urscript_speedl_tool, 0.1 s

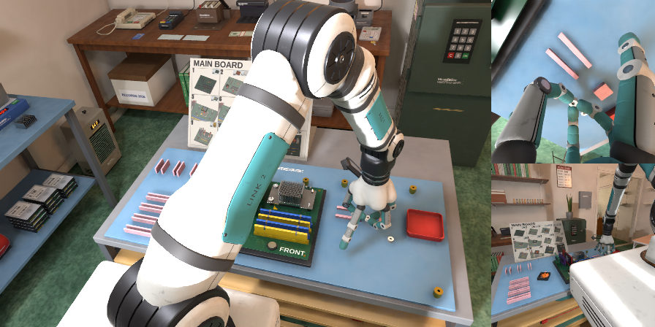R 233 749 614, 0 100 1, 89 0 -45, 10, tips 0 -12 132, 99 -32 140, 8 11 132, -8 11 133, -102 -33 139. Base. Camera 792, -7 65 75, 100 10 0

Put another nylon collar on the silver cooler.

speedl(in_tool([0.058, -0.132, -0.050, 0.03, 0.05, -1.36]), a=5)
rq_move(255)
set_thumb([0.000, 0.000, 0.000])
set_index([-0.011, 0.005, 0.005])
set_middle([0.000, 0.000, 0.000])
set_ring([0.000, 0.000, 0.000])
set_little([0.000, 0.000, 0.000])
set_base([0.000, 0.000, 0.00])
